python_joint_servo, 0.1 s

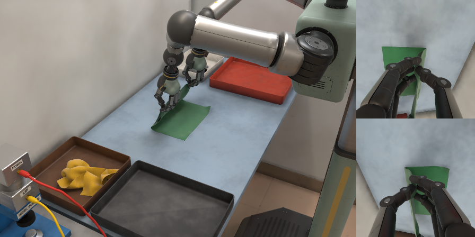R joints 105 19 -125 94 -56 2 -15, 589 -107 123, 18 0 -98, -98 1 -18, 1, tips 0 -9 145, 23 -4 144, 0 9 148, -23 0 146. L joints 105 22 -124 94 -57 2 -19, 593 128 125, 17 0 -98, 98 -1 17, 0, tips 0 8 145, 23 3 144, 0 -10 147, -23 -1 146. Torso joints 776. Base. Camera -46 1226 933, 39 -73 -56, -88 -47 0
right.servo_j([1.840, 0.326, -2.179, 1.642, -0.984, 0.041, -0.262])
right.gripper.move(0.001)
right.move_thumb(0.000, -0.009, 0.145)
right.move_index(0.023, -0.004, 0.144)
right.move_middle(0.000, 0.009, 0.148)
right.move_ring(-0.023, 0.000, 0.146)
left.servo_j([1.834, 0.380, -2.167, 1.639, -1.000, 0.043, -0.329])
left.gripper.move(0.000)
left.move_thumb(0.000, 0.008, 0.145)
left.move_index(0.023, 0.003, 0.144)
left.move_middle(0.000, -0.010, 0.147)
left.move_ring(-0.023, -0.001, 0.146)
torso.move(0.776)
base.move(0.000, 0.000, 0.000)

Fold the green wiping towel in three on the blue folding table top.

right.servo_j([1.834, 0.350, -2.183, 1.716, -0.964, -0.051, -0.224])
right.gripper.move(0.000)
right.move_thumb(0.000, 0.003, 0.140)
right.move_index(0.023, -0.005, 0.144)
right.move_middle(0.000, 0.000, 0.144)
right.move_ring(-0.023, -0.004, 0.144)
left.servo_j([1.829, 0.400, -2.173, 1.715, -0.985, -0.049, -0.287])
left.move_thumb(0.000, -0.002, 0.140)
left.move_index(0.023, 0.005, 0.144)
left.move_middle(0.000, -0.001, 0.144)
left.move_ring(-0.023, 0.002, 0.144)
